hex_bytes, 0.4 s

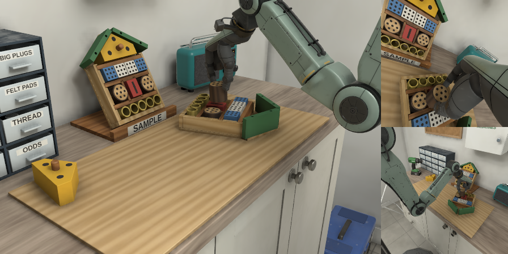R 80 329 1069, 0 100 -1, -48 1 88, 27, tips 19 24 149, 19 86 150, 8 54 76, -13 51 68. Base. Camera 469, 0 40 92, 100 0 0

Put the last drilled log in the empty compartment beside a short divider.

5EFA8B8CD7F47F6858E76800800800800800800800800800800800800800800800
